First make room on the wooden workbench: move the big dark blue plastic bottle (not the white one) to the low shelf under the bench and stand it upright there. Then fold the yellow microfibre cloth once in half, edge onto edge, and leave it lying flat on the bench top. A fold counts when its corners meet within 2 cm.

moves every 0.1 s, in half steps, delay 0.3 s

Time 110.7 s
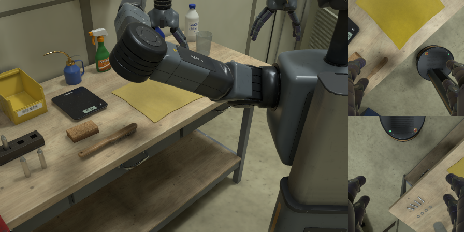C536 R604636573500600500400500502151t522413676i522587676m478587676r478413676e701589528 L492640530500600500600500498151t522588676i522412676m478412676r478588676e481587425

hold
L498506510502494501500
L495514526504486500500
L489524548510476498500
L485536568515466496500
L482542579516458494500
L479544585518452490500
L480544588521450488500
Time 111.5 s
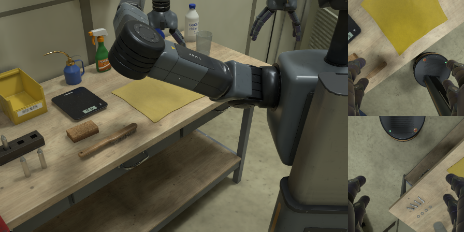C536 R604636573500600500400500502151t522413676i522587676m478587676r478413676e701589528 L491643536500600504600499509151t522588676i522412676m478412676r478588676e480587429

L479542589520448485500
L477540589520448480500
L478540587519450478500
L477536584518450475500
L477534584515450472500
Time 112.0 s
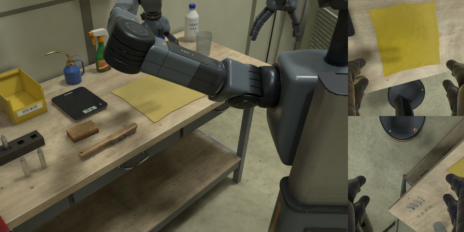C536 R604636573500600500400500502151t522413676i522587676m478587676r478413676e701589528 L485656563506597522581482555151t522588676i522412676m478412676r478588676e474591441

L478530582514450469500
L480528579512452468500
L479526576511454466500
L479526576510454463500
L480524574508456462500
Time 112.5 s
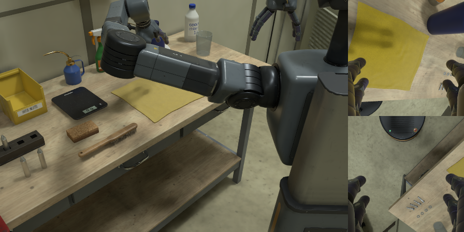C536 R604636573500600500400500502151t522413676i522587676m478587676r478413676e701589528 L479665584516591538544459580151t522588676i522412676m478412676r478588676e468602453

L480520572505458460500
L480518568505460460500
L481516562504464462500
L482512560502466461500
L481514562500466456500
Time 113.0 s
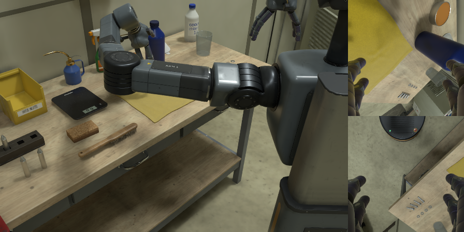C536 R604636573500600500400500502151t522413676i522587676m478587676r478413676e701589528 L473672607529580553485449585151t522588676i522412676m478412676r478588676e464622465

L482514564499466453500
L482514564497466453500
L482512560497468453500
L481508557496470454500
L483506552495474458500
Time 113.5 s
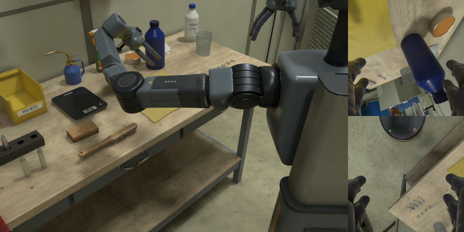C536 R603636573500600500400500501151t522413676i522587676m478587676r478413676e701589528 L468676625540565564440466572151t522588676i522412676m478412676r478588676e468648479

L487504538496480465500
L491502525497486477500
L495500511
hold
hold
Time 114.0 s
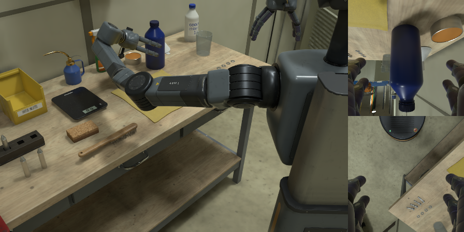C536 R604636573500600500400500502151t522413676i522587676m478587676r478413676e701589528 L464678638548551571418498557151t522588676i522412676m478412676r478588676e477656495

hold
hold
L510506511t500498500i500502500m500502500r500498500
L523514526t500490500i500510500m500510500r500490500
L535522538t500488500i500512500m500512500r500488500
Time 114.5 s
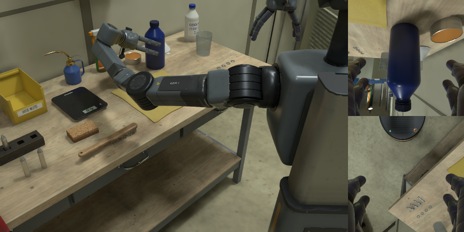C536 R604636573500600500400500502151t522413676i522587676m478587676r478413676e701589528 L464678639548550572417500555151t522588676i522412676m478412676r478588676e478657497

L540528547t500490500i500511500m500511500r500489500
L539534550t500500501i500503501m500503501r500497501
L534534551500498500500t500491502i500517503m500517503r500483503
L526526540t500501500i500501500m500501500r500499500
L519518526t500499499
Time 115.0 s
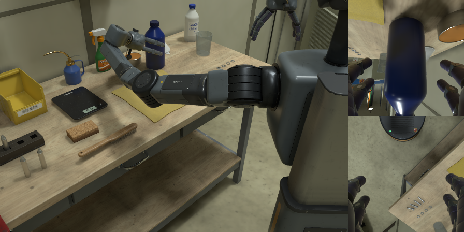C536 R604636573500600500400500502151t522413676i522587676m478587676r478413676e701589528 L472683648548550572417500556130t522575676i522426676m478426676r478574676e482658503

L509508513t500497499i500504499m500504499r500496499
Lt500485501i500522501m500522501r500478501
Lt500501499i500497499m500497499r500503499
hold
Li500484498m500484498r500516498
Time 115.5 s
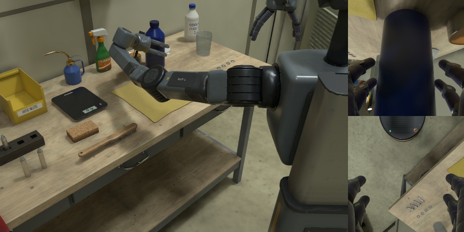C536 R604636573500600500400500501151t522413676i522587676m478587676r478413676e701589528 L477689656548550572417500555118t522570677i522433677m478433677r478567677e489659512

Li500494499m500494499r500506499
Lt500492500i500504499m500504499r500496499
Lt500488500i500504500m500504500r500496500
Lt500492500i500505500m500505500r500495500
Lt500499500i500505500m500505500r500495500
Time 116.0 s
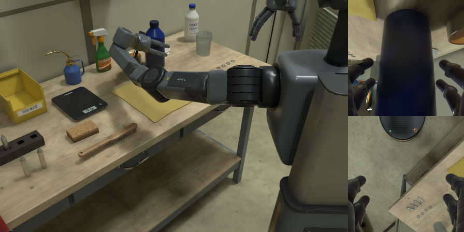C536 R604636573500600500400500502151t522413676i522587676m478587676r478413676e701589528 L477689656547550572416500555127t522573676i522427676m478427676r478573676e489659512

Lt500502500i500505500m500505500r500495500
Lt500501500i500505500m500505500r500495500
Lt500498500i500505500m500505500r500495500
Lt500497500i500505500m500505500r500495500
Lt500497500i500505500m500505500r500495500
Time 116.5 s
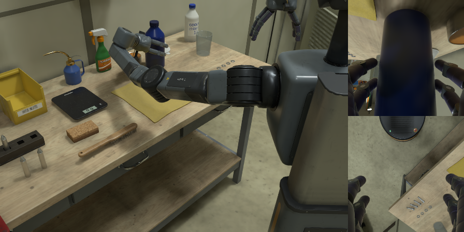C536 R604636573500600500400500502151t522413676i522587676m478587676r478413676e701589528 L477689656547550572416500555110t522565676i522435676m478435676r478565676e489659512

Lt500497500i500505500m500505500r500495500
Lt500497500i500505500m500505500r500495500
Lt500496500i500505500m500501500r500495500
Lt500496500i500501500r500499500
Lt500499500i500504500m500504500r500496500
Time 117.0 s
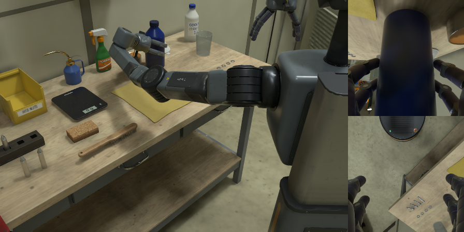C536 R604636573500600500400500502151t522413676i522587676m478587676r478413676e701589528 L477689656547550572416500555099t522561676i522442676m478442676r478558676e489659512

Lt500488500i500521499m500522499r500480499
Lt500476498i500537495m500537495r500464495
L501494498t500469496i500544491m500544491r500455491
L501480498m500542492
L507460494r500456492
L521440479500502500500
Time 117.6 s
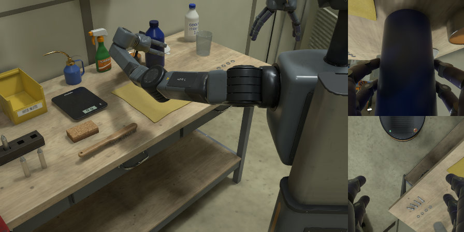C536 R604636573500600500400500502151t522413676i522587676m478587676r478413676e701589528 L477689656547550572416500555093t522558676i522446676m478445676r478557676e489659512

L537434462500504500500
L553446445503506499500
L567464434501508498500
L572478429500508500500e462504424
L573486430500510500500e468498426
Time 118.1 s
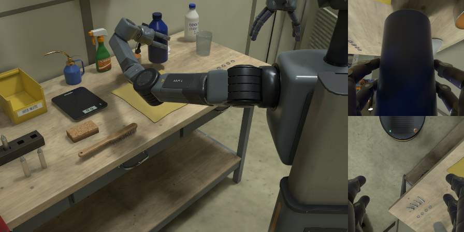C536 R604636573500600500400500501151t522413676i522587676m478587676r478413676e701589528 L481677652548551572417500556092t522558676i522446676m478446676r478556675e483658505

L574492428499510497500
L573492430499510497500
L567494434501510498500
L560496441501508498500e475454443
L551498451500506500500e480448458
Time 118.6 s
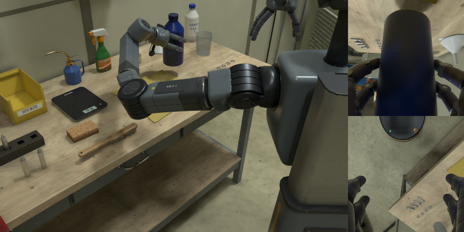C536 R604636573500600500400500502151t522413676i522587676m478587676r478413676e701589528 L503671631553550569421500561092t522558676i522446676m478446676r478556675e472656483

L540498459500506500500e487464466
L536500464e493480473
L537500466499506497500e497502477
L546500457498506499500e504536476
L558500441500506500500e514570465
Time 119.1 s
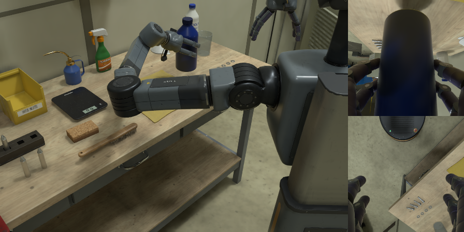C536 R604636573500600500400500502151t522413676i522587676m478587676r478413676e701589528 L518671617556550566424499565092t522558676i522446676m478446676r478556675e466645469

L567500429500508500500e517570457
L571502427500508500500
R503500499 L572504427500508500500
L573508426498508499500
L573508426498508499500
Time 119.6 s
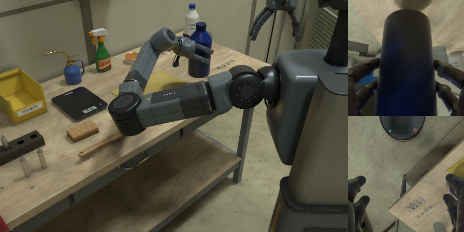C536 R604636573500600500400500502151t522413676i522587676m478587676r478413676e701589528 L533671602559550563427499569092t522558676i522446676m478446676r478556675e468655460

L573510426500508500500
L571512425500508500500
L570514424498508499500
L568516428498508499500
L565520429500508500500
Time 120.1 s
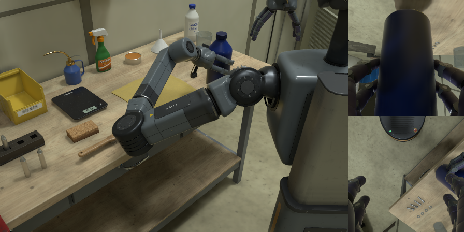C536 R604636573500600500400500501151t522413676i522587676m478587676r478413676e701589528 L553673581563550560432499573092t522558676i522446676m478446676r478556675e472665447

L555518437500506500500
L541514453
L525508470498504499500
L510504487
hold
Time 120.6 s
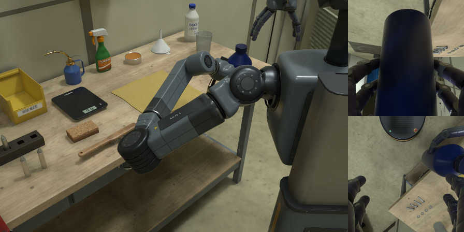C536 R604636573500600500400500502151t522413676i522587676m478587676r478413676e701589528 L571678562566550556435499576092t522558676i522446676m478446676r478556675e478670435

hold
hold
L505518498
L510542498e501496494
L514566498
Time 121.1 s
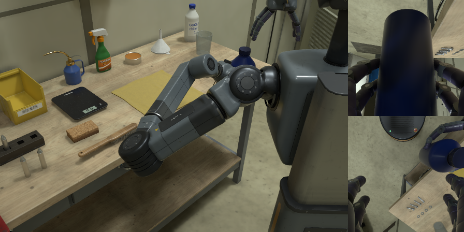C536 R604636573500600500400500502151t522413676i522587676m478587676r478413676e701589528 L573679559567550555436500577092t522558676i522446676m478446676r478556675e479671432

L520584496500498500500
L520596496500494500500
L518600495500492500500
L516602494500490500500
L513604495499488502500
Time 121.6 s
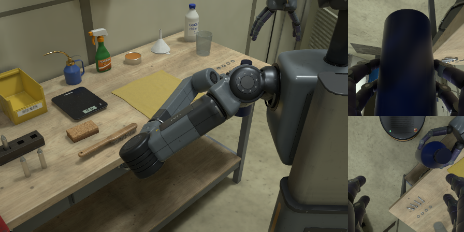C536 R604636573500600500400500502151t522413676i522587676m478587676r478413676e701589528 L577696559567550556436500577092t522558676i522446676m478446676r478556675e480671431

L509604495499484502500
L503604497500482500500
L501604498500480500500
L498602499500478500500e555544470
L492602499500476500500e563544467
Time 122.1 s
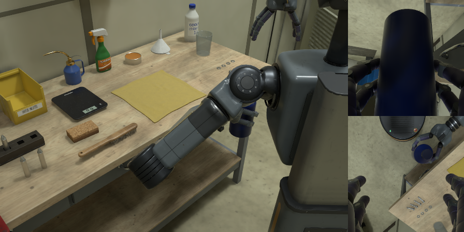C536 R604636573500600500400500502151t522413676i522587676m478587676r478413676e701589528 L580725558559550563427500568092t522558676i522446676m478446676r478556675e486678427

L487604501499474502500e576544464
L482602501497472501500e584544465
L479600504498470499500e586542471
L472600503500468500500e588540476
L467596505499466502500e589536483
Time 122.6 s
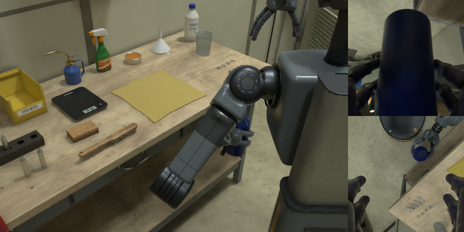C536 R604636573500600500400500501151t522413676i522587676m478587676r478413676e701589528 L578754559544550575414500551092t522558676i522446676m478446676r478556675e501689419

L462594507499466502500e587536491
L456592509500466500500
L452592509498466499500
L447586511498466499500
L445582510499466502500
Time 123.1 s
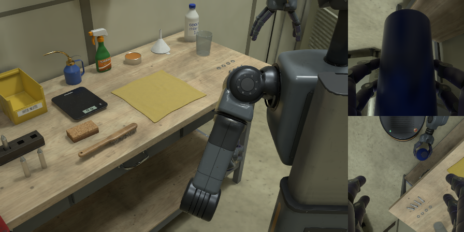C536 R604636573500600500400500502151t522413676i522587676m478587676r478413676e701589528 L568782561519549585402500522092t522558676i522446676m478446676r478556675e522700415

L445574510499468502500
L455556508498474499500
L468538507498482499500
L480520504497490501500
hold
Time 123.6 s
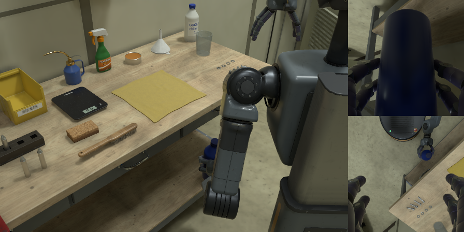C536 R604636573500600500400500502151t522413676i522587676m478587676r478413676e701589528 L553804564494549587400500492092t522558676i522446676m478446676r478556675e539708422

hold
hold
hold
hold
hold
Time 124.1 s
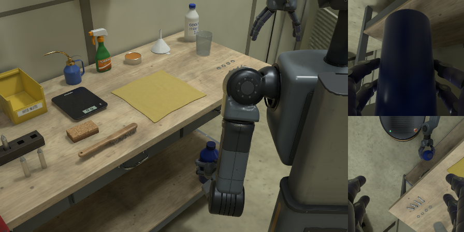C536 R604636573500600500400500502151t522413676i522587676m478587676r478413676e701589528 L549808564488550586401500486092t522558676i522446676m478446676r478556675e544710425

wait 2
R498504499 L497502501
R498514499e500514500 L497514501e492514503
R500530500e500530500 L500530500e493532501
R500544500e502542501 L503544499e497542503
R500550500e502544501 L502548501502500501500e495542506
R502546501e502542501 L500546500e496542505
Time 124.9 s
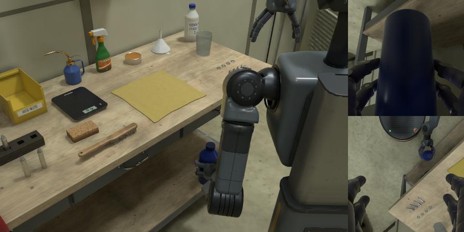C536 R604639573500600500400500502151t522413676i522587676m478587676r478413676e701590528 L549811565488550585401500486092t522558676i522446676m478446676r478556675e543711425

R500540500e500542500 L498542499e500540500
R501538498e500540500 L498538499e501540498
R501540498e500540500 L501538498e501540498
R500538500e500538500 L501536498e502540496
R500528500e496534498 L500526500e507538490
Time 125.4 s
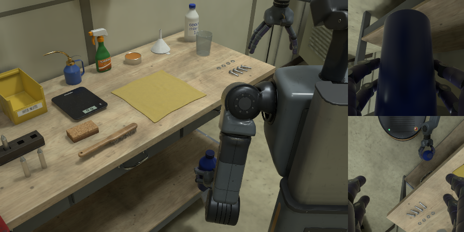C536 R604651573500600500400500502151t522413676i522587676m478587676r478413676e701602529 L549822565488550586401500486092t522558676i522446676m478446676r478556675e542723427

Re498520499 L500512500e506522492
Le503506497
hold
hold
hold
